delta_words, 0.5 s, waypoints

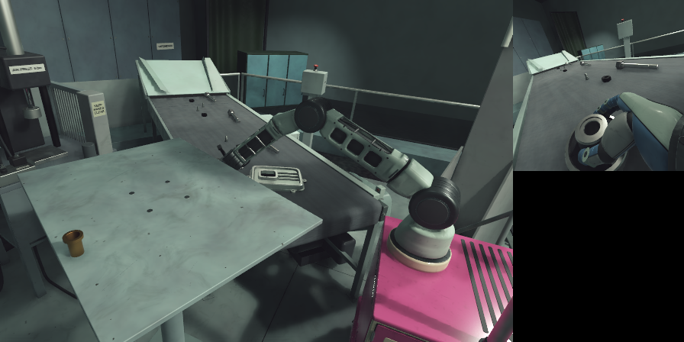R -145 655 1370, -70 58 42, 51 0 86, 51, tips 13 4 104, 20 68 106, 5 69 105, -8 34 56, -18 32 50. Camera 1304, 3 45 89, 100 -6 0

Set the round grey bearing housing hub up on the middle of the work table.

R left 1 up 23 close 19t503545488i498477494m499476493r500500497l501501497
